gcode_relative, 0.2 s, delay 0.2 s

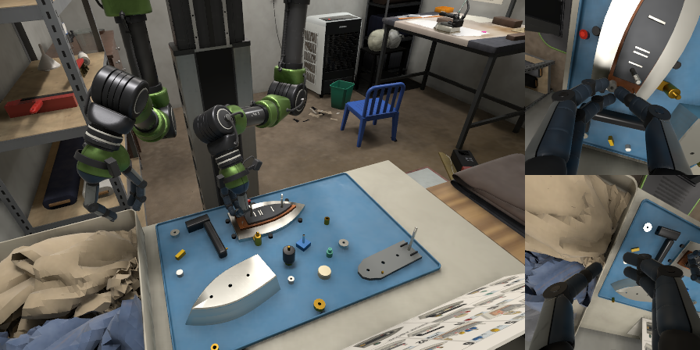R 413 -331 992, 0 0 -100, -46 89 0, 29, tips 0 -24 145, 12 23 147, -12 23 147. L 364 -84 854, -7 -1 -100, 96 26 -7, 1, tips 0 11 145, 12 -13 146, -12 -2 145. Base. Camera 975 -220 1419, -76 26 -59, 36 93 -4

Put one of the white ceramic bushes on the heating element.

T1 G91 G1 X0.0 Y0.0 Z0.0 A0.0 B0.0 C0.0 S29.7
T2 G91 G1 X-0.1 Y-0.3 Z-9.6 A0.0 B0.0 C0.0 S0.0
